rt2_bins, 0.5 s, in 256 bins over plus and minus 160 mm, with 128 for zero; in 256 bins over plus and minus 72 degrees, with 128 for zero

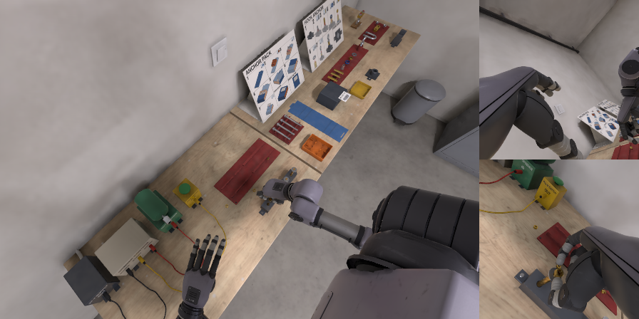R 261 -323 899, 0 0 -100, 98 18 0, 11, tips 16 28 108, 22 64 110, 5 43 74, -11 40 66, -27 37 59. L 275 -42 1079, 31 -85 -43, -15 40 -91, 96, tips 15 12 123, 26 -105 124, 5 -106 125, -16 -106 122, -40 -102 103. Base. Head -52 63. Camera 199 -49 1754, 28 -36 -89, -78 -62 0

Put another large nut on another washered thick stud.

0 128 127 137 128 128 128 223 128 128 128 128 129 128 128 128 128 128 128 128 128 128 128 128 128 128 128 128 128 0 128 128 128 128 128 128 128 128 128 128 128 128 128 128 128 128 128 128 128 128
